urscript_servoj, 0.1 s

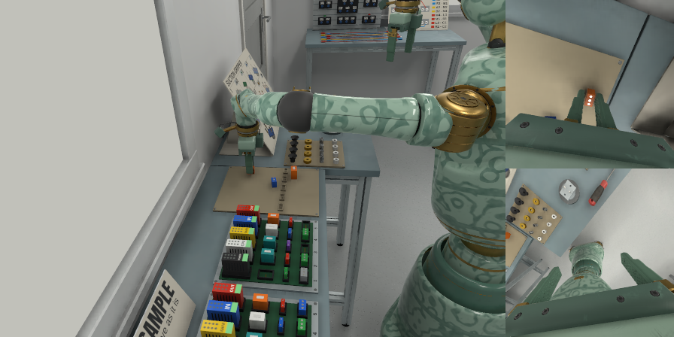R joints 142 35 -92 111 -94 120 -143, 393 -123 304, 0 0 -100, 0 -100 0, 110. L joints 111 43 -117 71 128 -86 90, 609 344 22, 0 0 -100, 64 -77 0, 20. Torso joints 235. Base. Camera -103 999 621, 62 -58 -53, -71 -70 -6
servoj([2.4745, 0.6040, -1.6055, 1.9302, -1.6322, 2.0991, -2.4986]) # right
rq_move(0) # right
servoj([1.9443, 0.7430, -2.0427, 1.2401, 2.2364, -1.4996, 1.5621]) # left
rq_move(208) # left
set_torso([0.235])
set_base([0.000, 0.000, 0.0000])

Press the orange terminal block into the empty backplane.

servoj([1.9435, 0.7419, -2.0422, 1.2380, 2.2372, -1.5001, 1.5612]) # left
rq_move(255) # left
set_base([0.000, 0.000, 0.0004])
